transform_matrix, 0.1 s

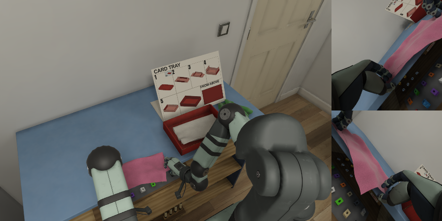R 466 -65 6, 45 10 -89, 87 18 46, 22, tips 13 25 105, 18 53 106, 4 66 106, -10 52 102. L 460 157 6, 45 -5 -89, -89 8 -45, 15, tips 13 -26 105, 17 -53 105, 4 -54 105, -11 -51 102. Base. Camera 8 190 911, 63 -33 -71, -46 -89 0
right matrix: -0.204 0.871 0.447 0.466 0.979 0.181 0.095 -0.065 0.002 0.457 -0.889 0.006; gripper: 0.022; thumb: 0.013 0.025 0.105; index: 0.018 0.053 0.106; middle: 0.004 0.066 0.106; ring: -0.010 0.052 0.102
left matrix: -0.093 -0.888 0.450 0.460 -0.996 0.081 -0.046 0.157 0.004 -0.453 -0.892 0.006; gripper: 0.015; thumb: 0.013 -0.026 0.105; index: 0.017 -0.053 0.105; middle: 0.004 -0.054 0.105; ring: -0.011 -0.051 0.102
base: 0.000 0.000 0.000

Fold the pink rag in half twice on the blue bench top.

right matrix: -0.205 0.873 0.443 0.469 0.979 0.183 0.094 -0.064 0.001 0.453 -0.892 0.007; gripper: 0.015; thumb: 0.013 0.028 0.105; index: 0.018 0.047 0.106; middle: 0.004 0.065 0.106; ring: -0.010 0.047 0.102
left matrix: -0.094 -0.888 0.451 0.463 -0.996 0.082 -0.046 0.157 0.004 -0.453 -0.892 0.007; gripper: 0.007; thumb: 0.013 -0.031 0.105; index: 0.017 -0.048 0.105; middle: 0.004 -0.050 0.105; ring: -0.011 -0.046 0.102
